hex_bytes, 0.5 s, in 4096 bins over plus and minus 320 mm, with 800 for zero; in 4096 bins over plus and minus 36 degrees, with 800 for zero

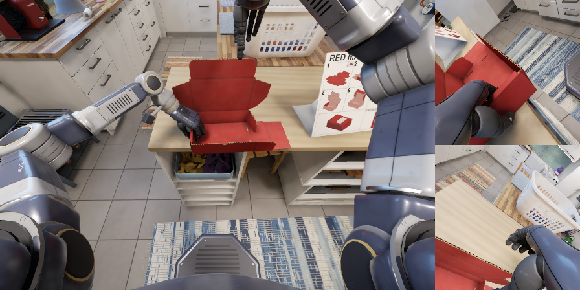R 60 200 476, 0 100 0, 5 0 100, 78, tips 15 0 124, 22 94 126, 4 93 125, -12 94 122, -27 92 108. L -108 502 399, -7 100 2, -99 -7 15, 3, tips 18 -52 121, 20 -71 125, 4 -68 123, -12 -66 119, -28 -88 110. Base. Head 0 54. Camera 1424, 0 81 58, 100 0 0

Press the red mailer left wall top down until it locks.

7FC7E98028007FF80E2F2800800800800800800800800800800800800800800800801802802800800800FFF7F97FC7FE8008067FE800800800800800800800800800800800800800800
